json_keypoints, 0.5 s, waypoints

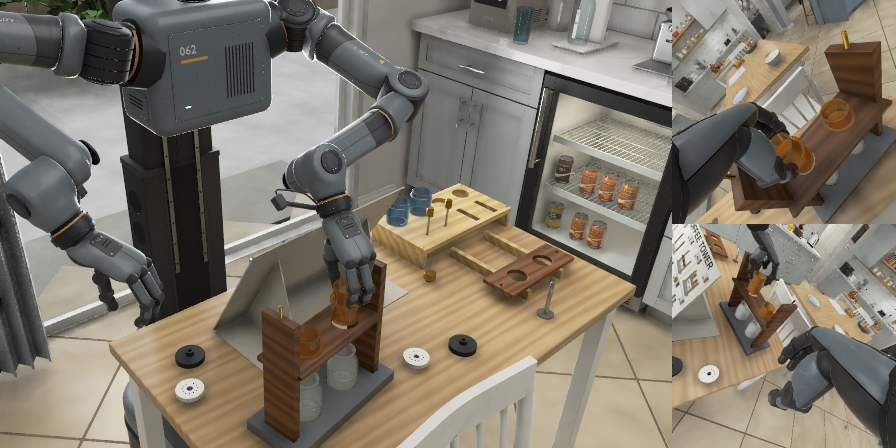R 441 -377 292, 0 0 -100, 78 62 0, 41, tips 17 18 124, 26 75 125, 6 76 125, -15 76 121. L 560 -36 233, 0 2 -100, -99 12 0, 40, tips 17 -22 123, 26 -79 124, 6 -79 125, -14 -43 56. Base. Camera 1259 -703 937, -64 58 -51, 66 75 3
{"right": {"points": [440.9, -376.9, 411.8, 416.7, -396.3, 291.9, 464.7, -358.2, 291.7], "thumb": [17.0, 17.7, 123.7], "index": [26.1, 75.4, 124.6], "middle": [5.6, 75.7, 124.8], "ring": [-15.2, 76.0, 120.9]}, "left": {"points": [559.7, -38.6, 353.0, 529.6, -32.6, 233.1, 589.6, -39.8, 232.9], "thumb": [16.7, -22.0, 123.4], "index": [26.4, -78.5, 124.3], "middle": [5.6, -79.1, 125.1], "ring": [-13.6, -42.9, 56.2]}, "base": [0.0, 0.0, 0.000]}

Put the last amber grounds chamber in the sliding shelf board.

{"right": {"points": [440.6, -377.2, 411.7, 416.1, -396.7, 291.9, 464.7, -358.7, 291.6], "thumb": [17.1, 17.6, 123.5], "index": [25.9, 75.3, 124.6], "ring": [-15.1, 76.2, 120.9]}, "left": {"points": [559.5, -39.5, 340.9, 536.7, -35.6, 220.9, 582.9, -38.4, 220.9], "thumb": [17.8, -33.1, 121.4], "index": [25.6, -73.3, 123.8], "middle": [5.6, -72.9, 124.2], "ring": [-13.5, -43.0, 56.1]}}
